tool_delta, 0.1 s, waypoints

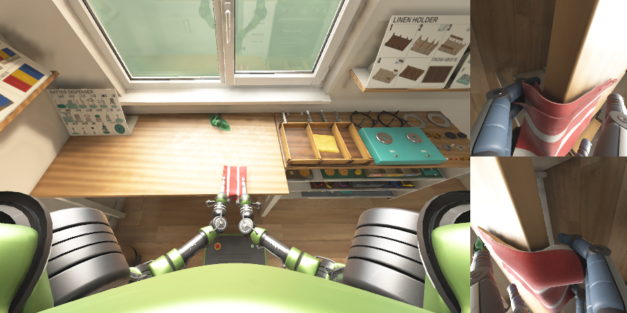R 38 899 297, -12 76 64, -7 64 -77, 102, tips 0 -97 132, 12 22 147, -12 22 147. L -57 905 308, 12 76 64, -7 -64 77, 101, tips 0 97 133, 12 -21 147, -12 -22 147. Base. Head 0 58. Camera 1646, 0 85 53, 100 0 0

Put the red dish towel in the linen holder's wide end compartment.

R500499493499500501499t500500500i500500500m500500500 L499500491500500500499t500500500i500500500m500500500 B500500500 E501500
